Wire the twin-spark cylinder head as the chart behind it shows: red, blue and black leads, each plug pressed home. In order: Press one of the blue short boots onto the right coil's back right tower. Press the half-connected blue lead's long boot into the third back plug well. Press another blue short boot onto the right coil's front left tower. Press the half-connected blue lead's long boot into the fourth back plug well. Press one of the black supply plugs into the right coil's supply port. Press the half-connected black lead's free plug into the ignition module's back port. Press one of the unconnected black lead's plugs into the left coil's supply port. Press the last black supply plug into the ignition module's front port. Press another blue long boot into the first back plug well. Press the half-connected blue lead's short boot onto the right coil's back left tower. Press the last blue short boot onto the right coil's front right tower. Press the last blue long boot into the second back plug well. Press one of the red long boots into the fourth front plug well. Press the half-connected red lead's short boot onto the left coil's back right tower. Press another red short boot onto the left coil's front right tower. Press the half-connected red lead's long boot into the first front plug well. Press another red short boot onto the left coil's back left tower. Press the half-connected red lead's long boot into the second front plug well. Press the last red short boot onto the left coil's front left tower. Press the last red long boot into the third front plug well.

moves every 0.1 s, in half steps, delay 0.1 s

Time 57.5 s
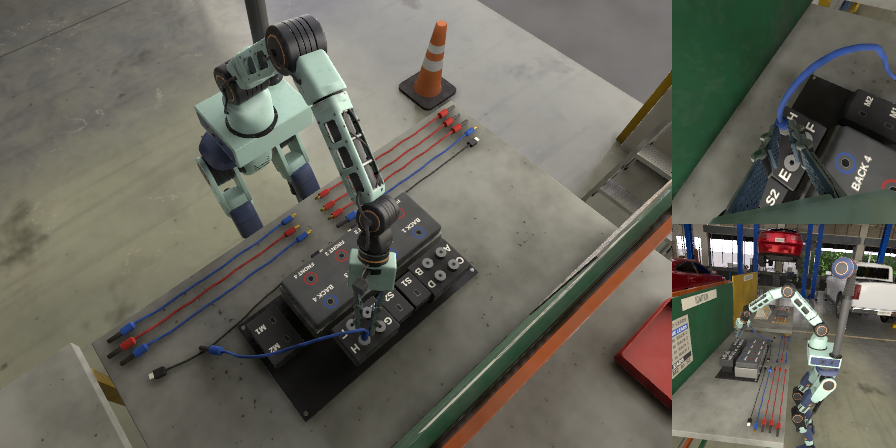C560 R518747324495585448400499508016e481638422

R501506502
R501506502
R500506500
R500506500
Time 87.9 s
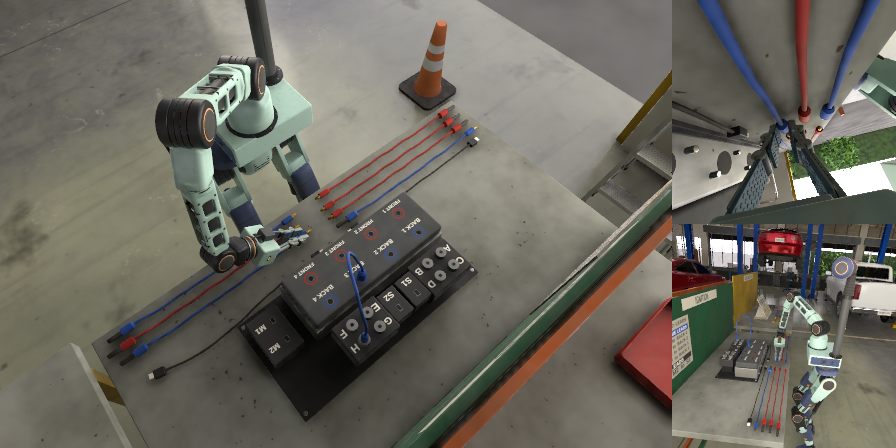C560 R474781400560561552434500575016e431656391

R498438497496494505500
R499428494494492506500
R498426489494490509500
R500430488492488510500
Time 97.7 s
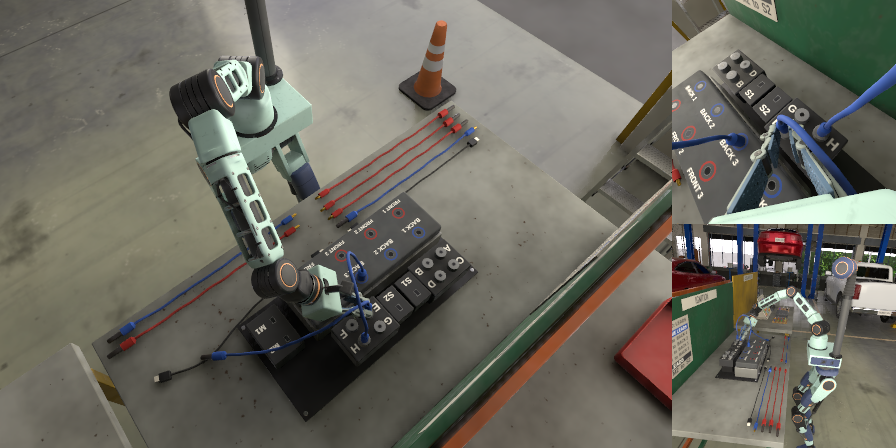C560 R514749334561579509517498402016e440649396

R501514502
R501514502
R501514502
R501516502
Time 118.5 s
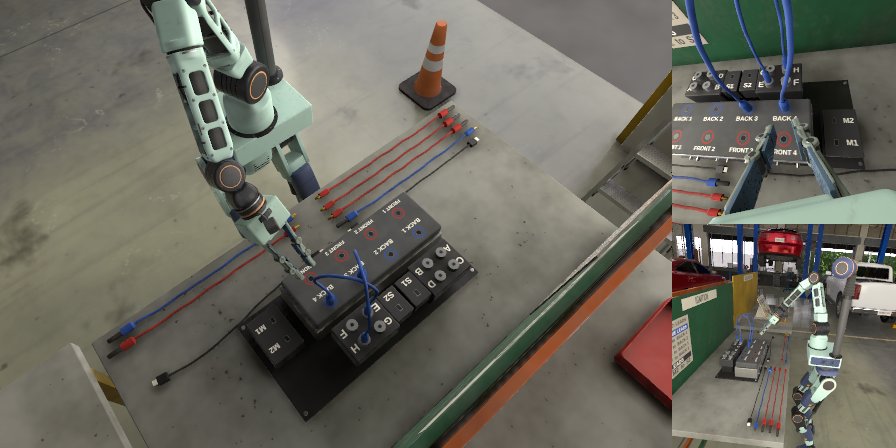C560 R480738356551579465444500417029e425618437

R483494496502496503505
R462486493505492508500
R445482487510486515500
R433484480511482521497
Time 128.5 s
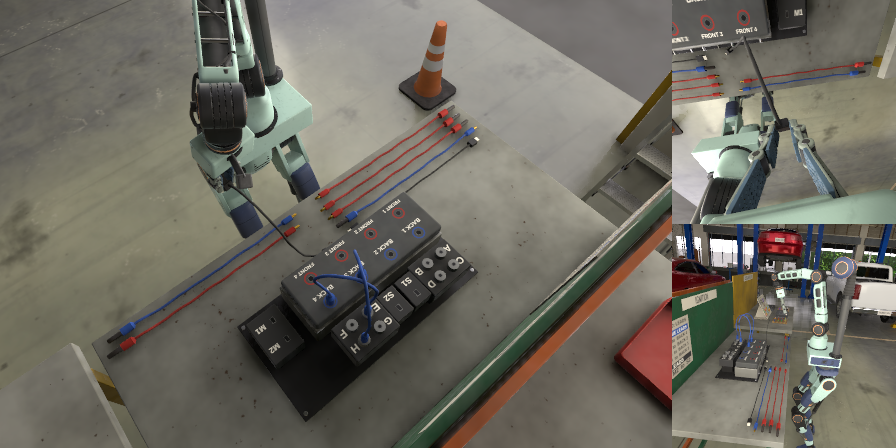C560 R442687384478596519431499427021e441612453

R549486538497532495500
R553488535497534495500
R553490535495534496500
R554490534495532496500
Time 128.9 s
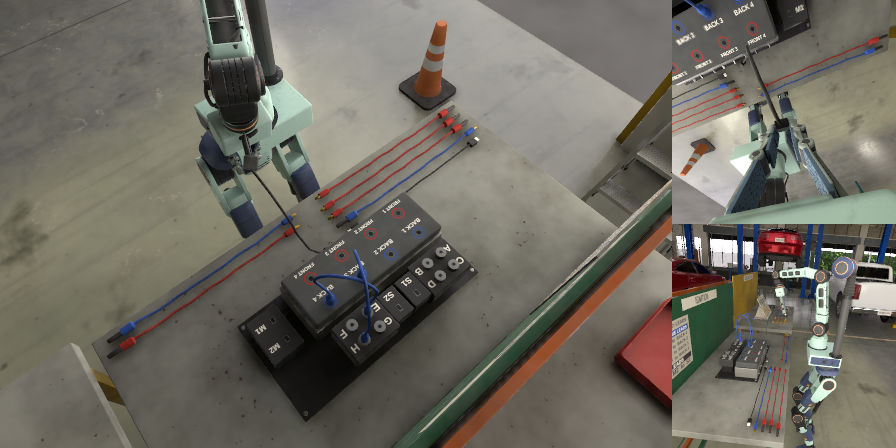C560 R452685392485597520417499444021e440611460

R559492534495532496500
R559494534495532496500
R560496531493532497500
R560498528493534497500
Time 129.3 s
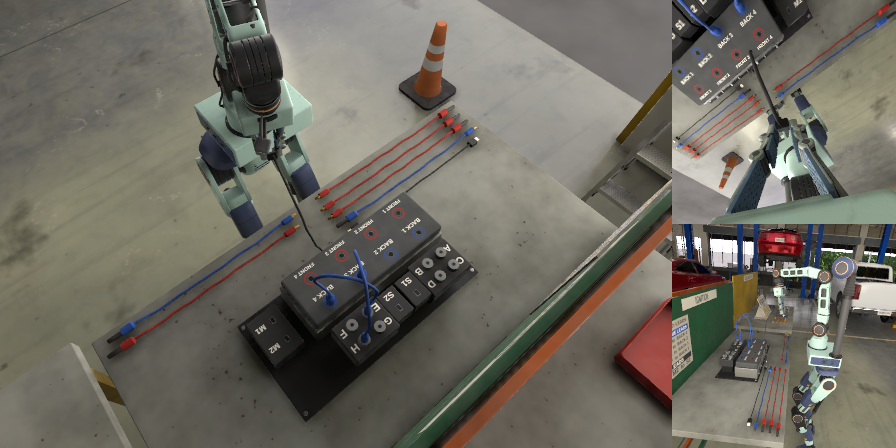C560 R467683401493598519405499469021e439611465

R563500525493534497500
R563502522494532499500
R567502520493532500500
R570504518492532498500
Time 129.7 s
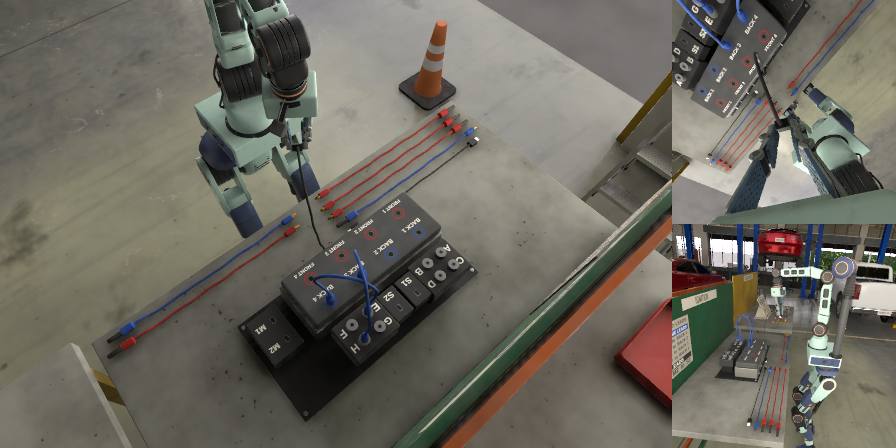C560 R479683406498599515400499490021e439611469

R570506513492532498500
R568510511490532499500
R571512505489532502500
R569512504489530502500
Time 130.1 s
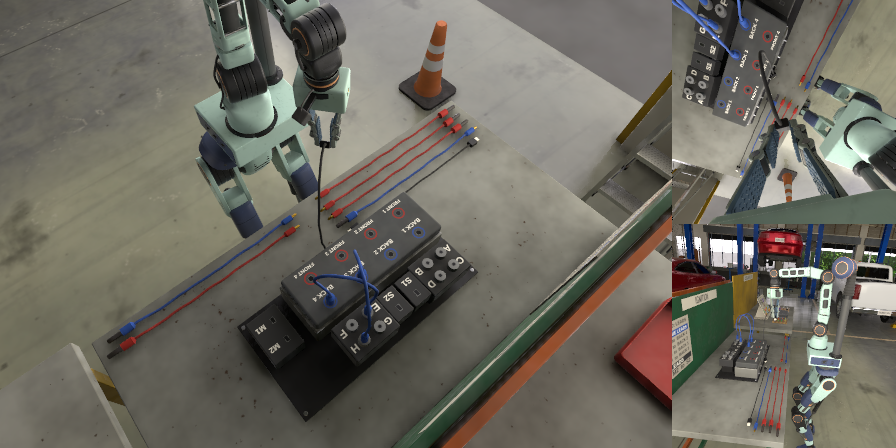C560 R497685409500600509402499518021e440611468

R543508501494518499500
hold
hold
R499500498
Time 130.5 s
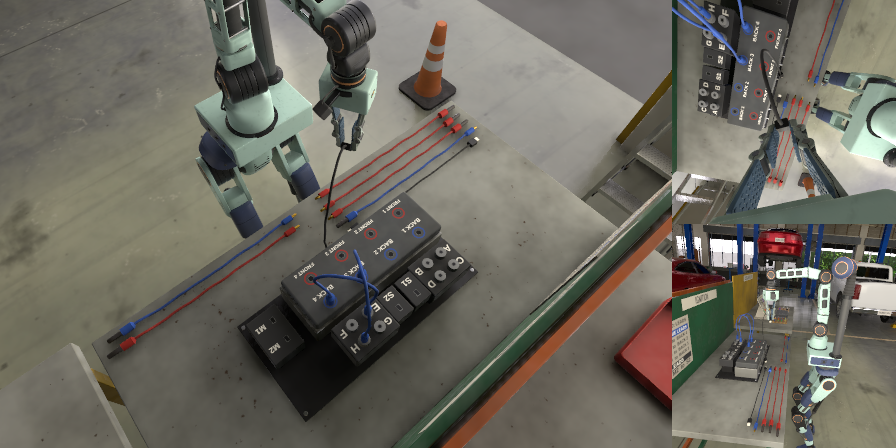C560 R507686409501600504405499532021e443611465

R502500499498500501500
R506500499498502501500
R518500496496506500500
R535502488492512503500
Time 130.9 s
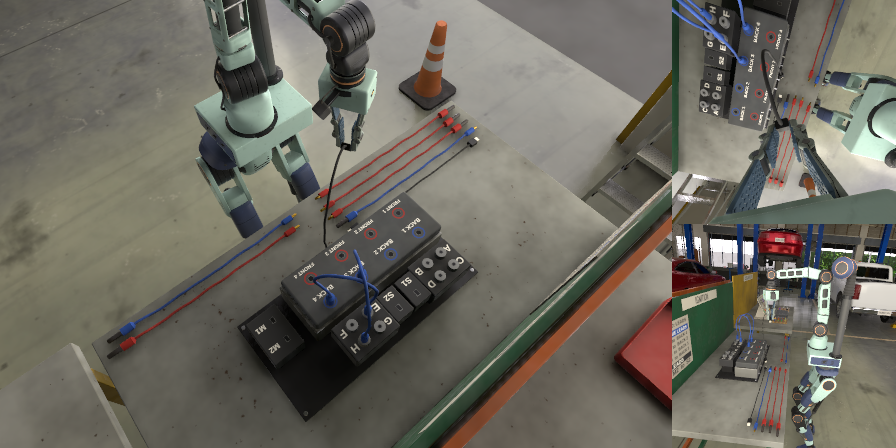C560 R508686409501600503405500532021e443611465

R554506481487518506500
R564508474485522507500
R566512473485522507500
R564516470483520506500
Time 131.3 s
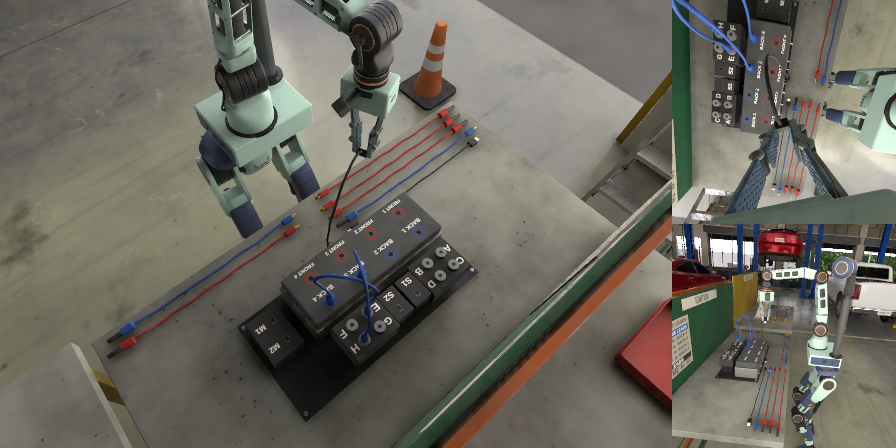C560 R518688405496600496410499544021e449612458

R559522466483520506500
R555526463484518508500e554524450
R552532458485516510500
R548536456485516510500
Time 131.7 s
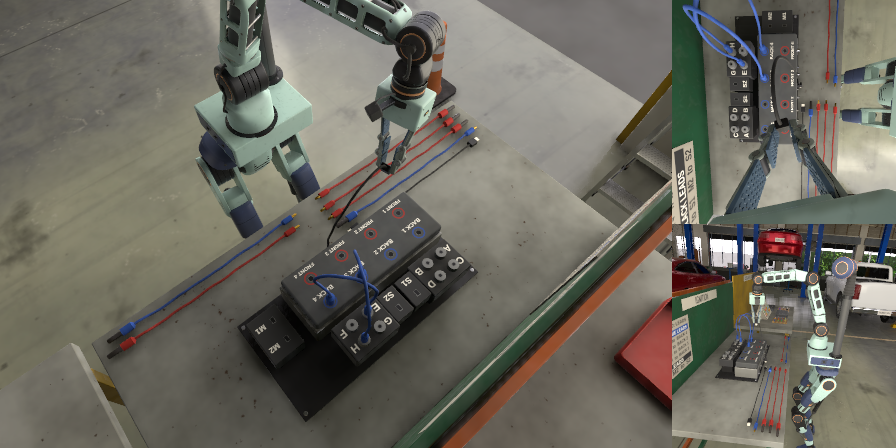C560 R532693397488598485418499557021e460617447

R543538456485514510500
R536540456485512510500
R529544451486510508500
R523544450486508508500
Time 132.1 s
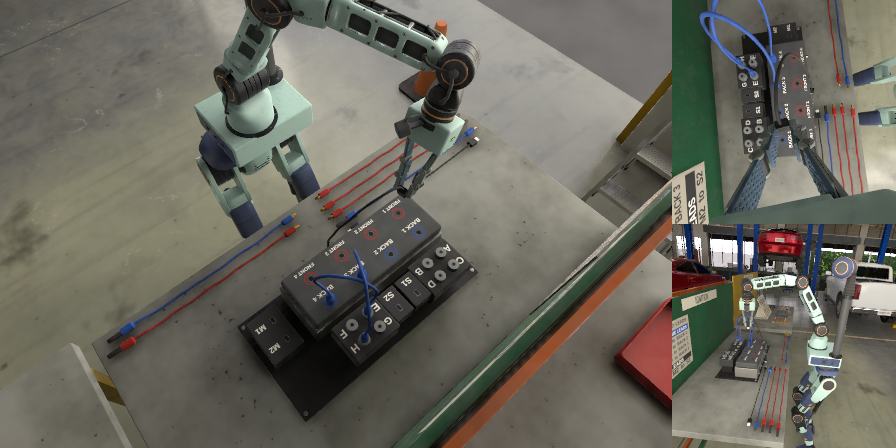C560 R541701386478595477425499566021e475625438

R519544448488508507500
R515544448489506509500
R512546448489506509500
R509548447489506509500
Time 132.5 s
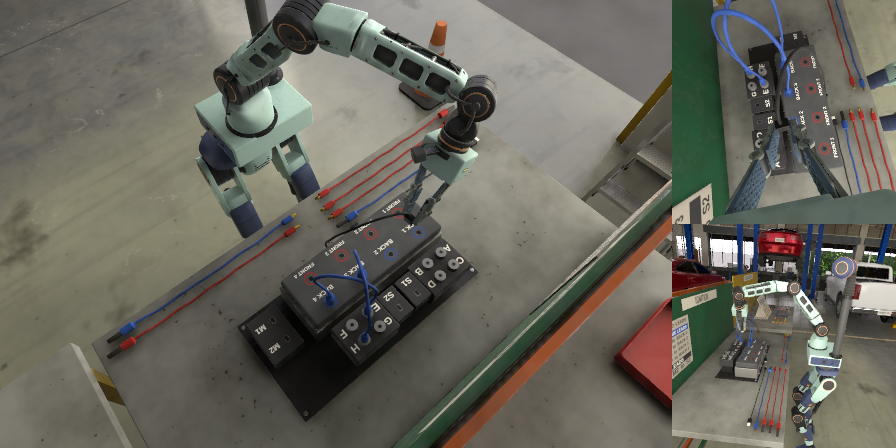C560 R545711375470591471430499571021e486634432

R506550449491504508500
R503552451490504506500
R500552451492504505500
R499554449493502507500
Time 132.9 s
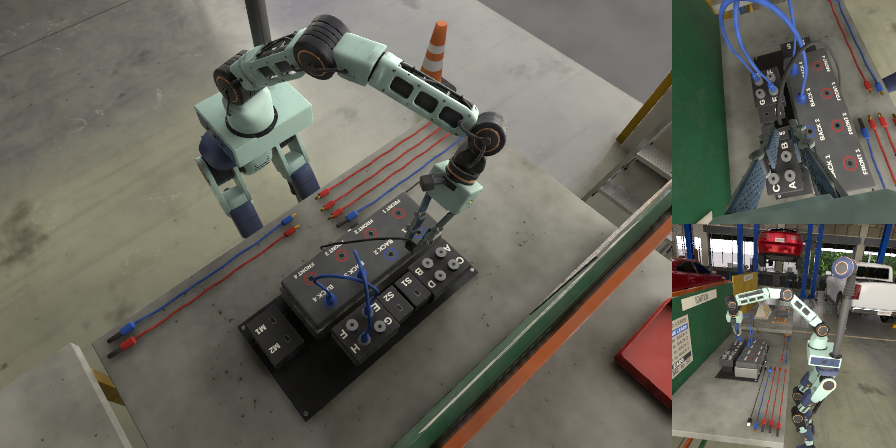C560 R546722363463586466433500574021e494645427

R497554450494502506500
R495554454493502504500
R494554452493502504500
R494552457495500503500
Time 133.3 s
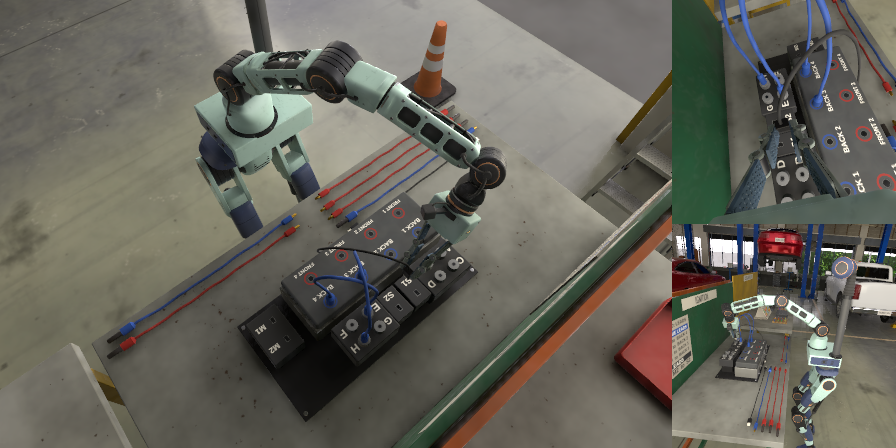C560 R545734353458583464435500576021e500656422

R494550464497500502500
R494542471497500502500
R495536477
R495530484e498520485
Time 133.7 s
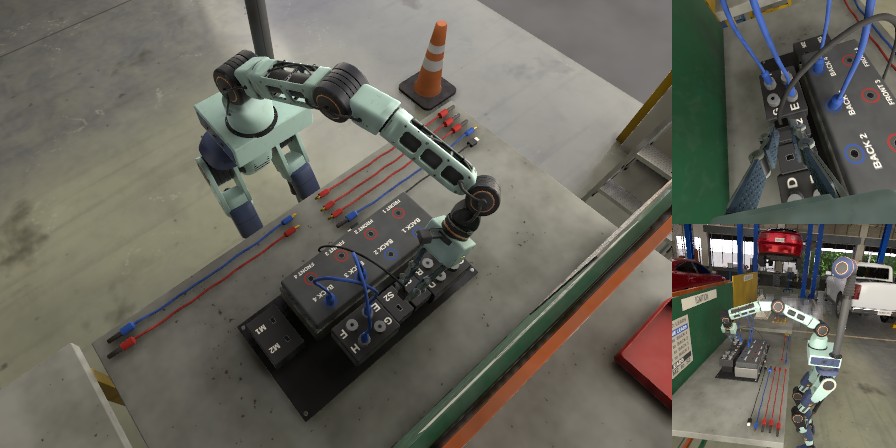C560 R544745344455581462435500576021e503665418

R495522489e497514488
R495516492e499508494
Re501502497
hold
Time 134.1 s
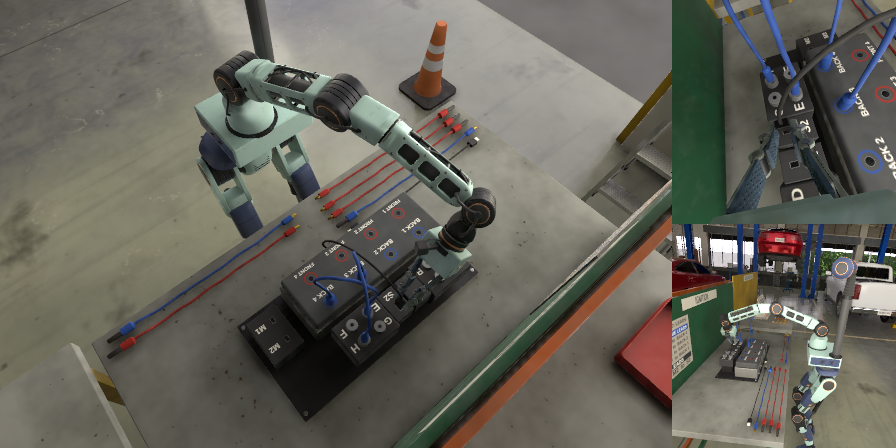C560 R543750341455581461435500576021e502669416

hold
hold
hold
hold
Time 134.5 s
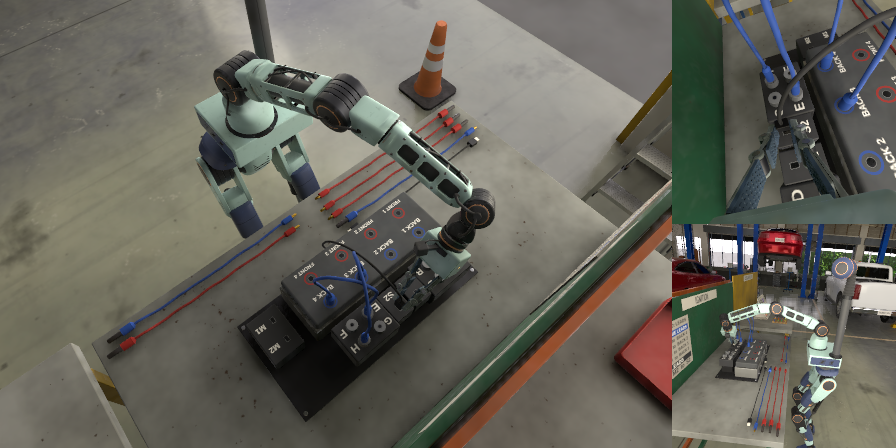C560 R543751341455581461435500576021e502669416

R501500502498500501500
R505504504
R509508506
R505508504499500503500
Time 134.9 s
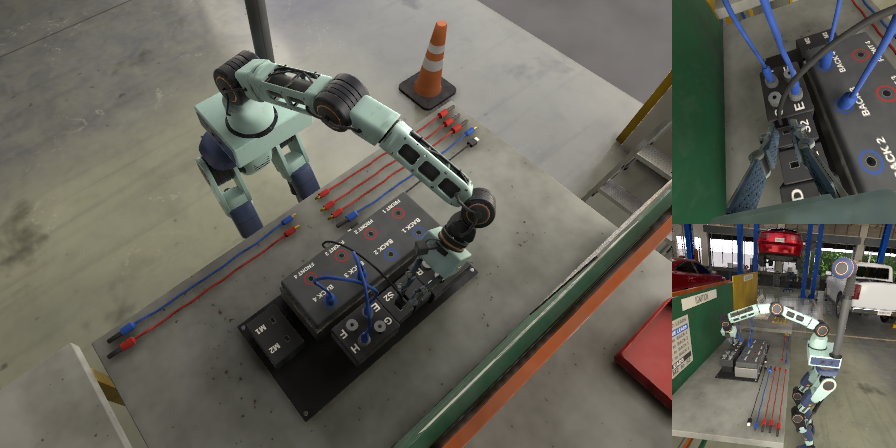C560 R543751342455580461435501576021e503669416

R501508502
R500508500
R500506500
R500508500
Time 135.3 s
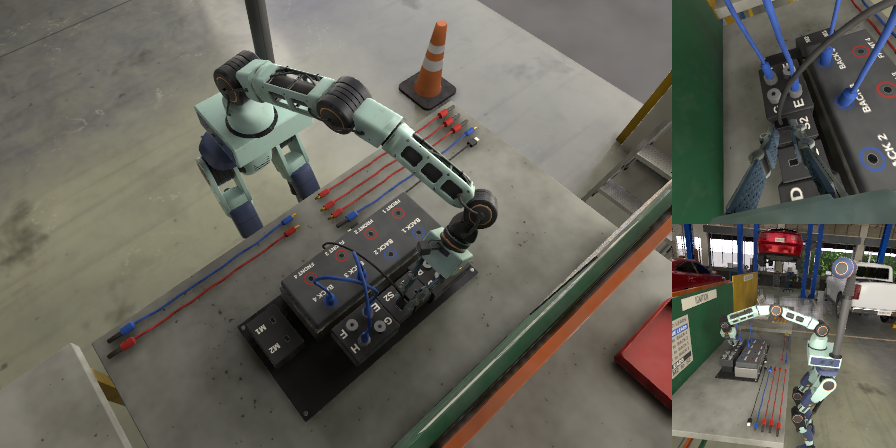C560 R544753342454580461435500576021e504671417

R500510500
R500510500
R501512502
R501516502
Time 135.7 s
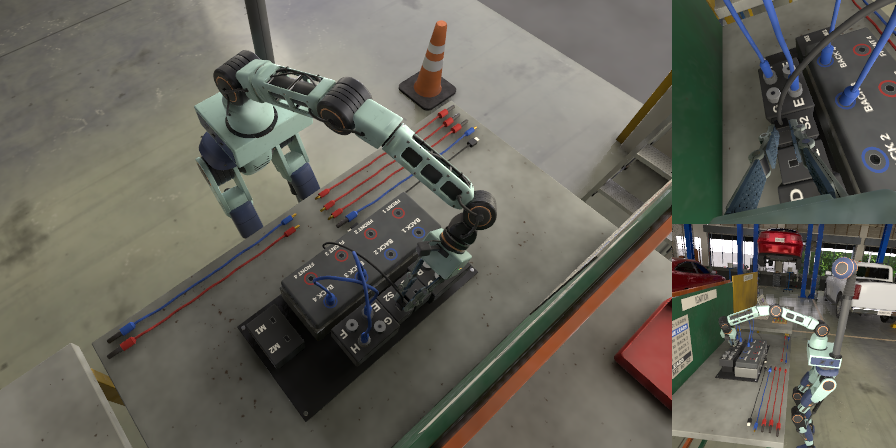C560 R544754342454579460435501576021e504672417

R501516502
R500516500
R500520500
R500522500
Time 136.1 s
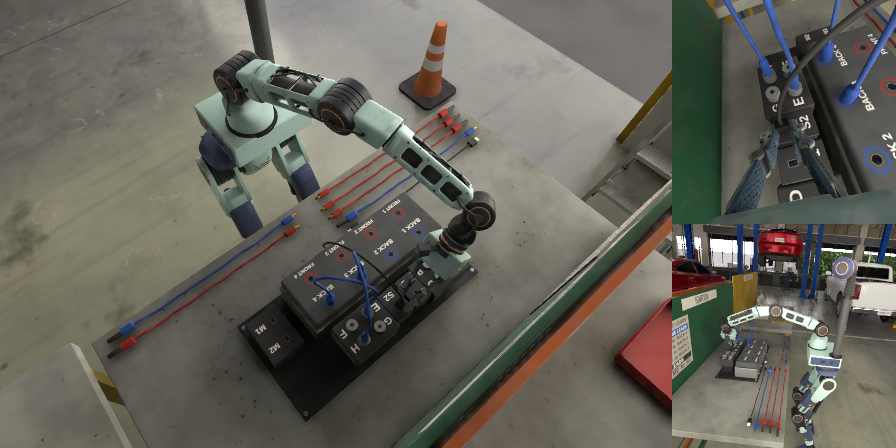C560 R544755342454579460435501576021e505672417

R500524500
R500528500
R500530500
hold
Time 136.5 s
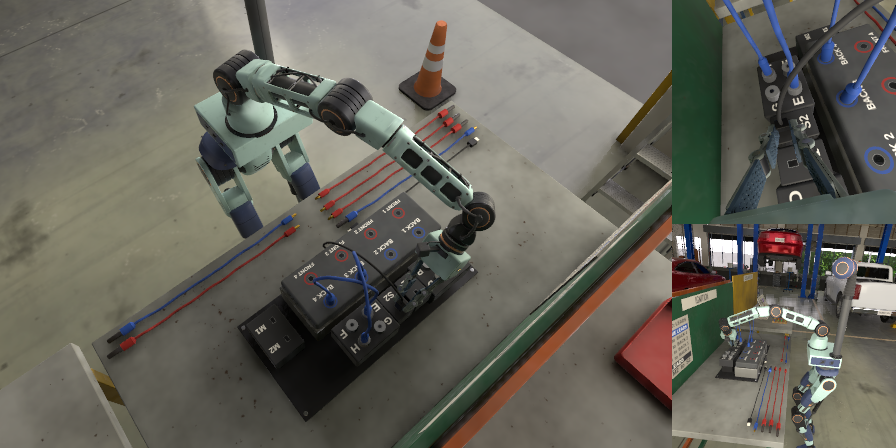C560 R544756342454579459435501576021e505673417

hold
R500516500
R500510500
R500506500
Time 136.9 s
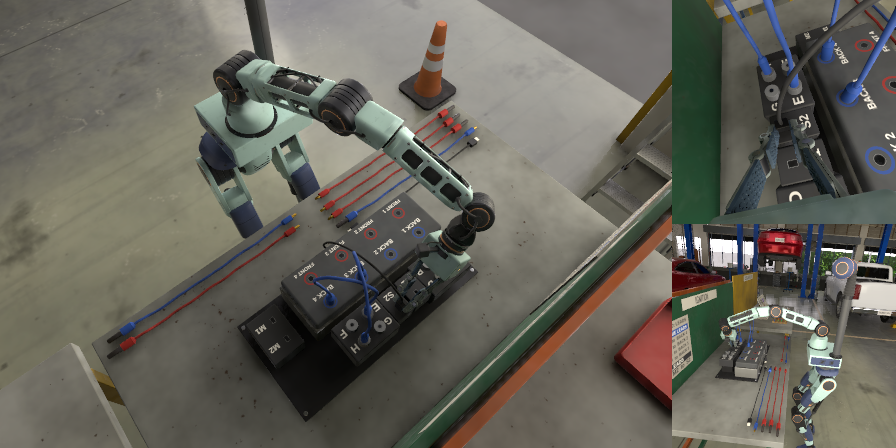C560 R544756342454579459435501576021e505673417

R500502500
hold
hold
hold
hold
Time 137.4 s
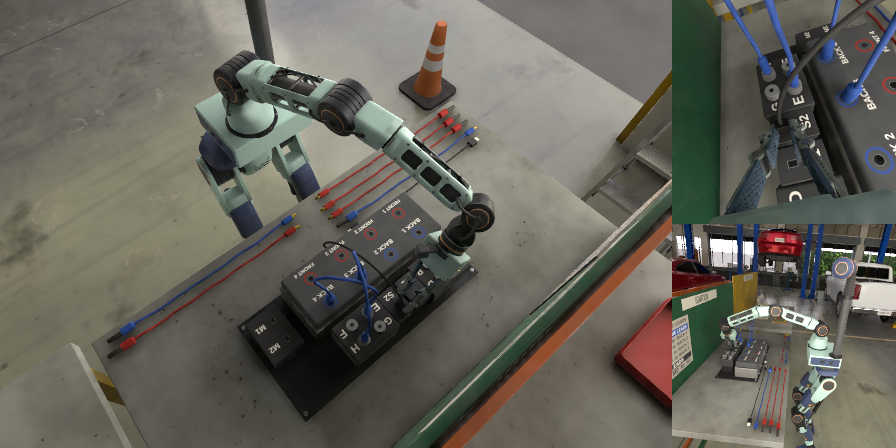C560 R544756342454579460435500576021e504672416

hold
R501498502
R502496499
R502494499
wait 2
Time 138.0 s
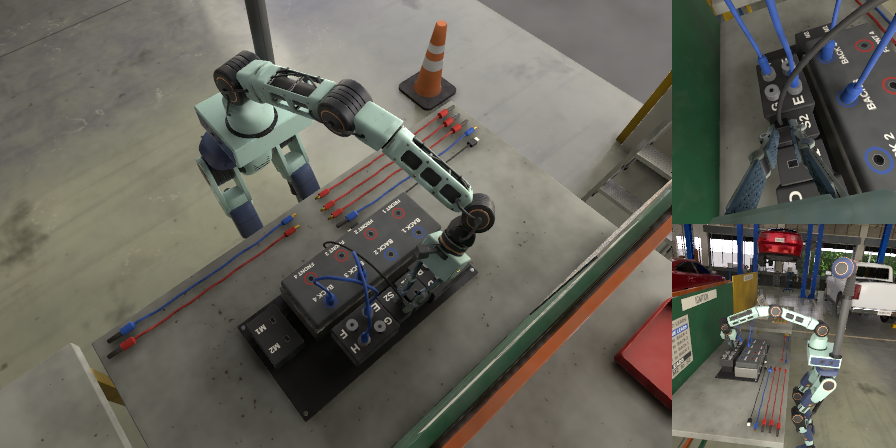C560 R544756342454580461435500576021e504672416

hold
hold
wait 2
R503496501497500499514
R503498501497500499511
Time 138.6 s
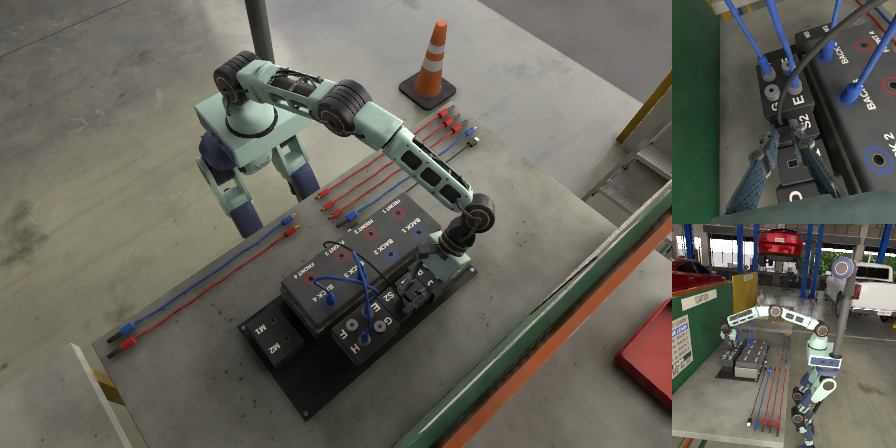C560 R544756342454580461435500576021e504672416

hold
R498502501
R503494505
R509482511
